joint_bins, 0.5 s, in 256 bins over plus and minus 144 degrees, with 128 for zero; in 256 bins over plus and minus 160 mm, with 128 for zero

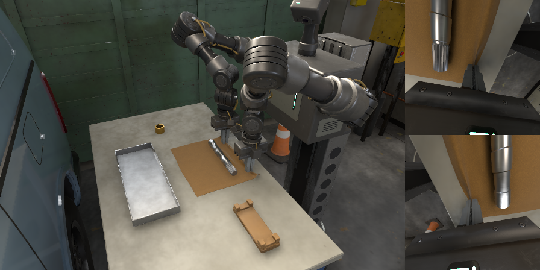R joints 116 3 -120 139 -52 -2 129, 322 -93 13, 0 0 -100, 100 -1 0, 2. L joints 121 2 -127 140 -43 -3 125, 321 108 13, -1 0 -100, -100 2 1, 2. Torso joints 653. Base. Camera 785 787 690, -32 -77 -55, -92 39 -1

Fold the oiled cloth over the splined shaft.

128 128 128 128 128 128 128 1 128 128 128 128 128 128 128 0 128 128 128 128
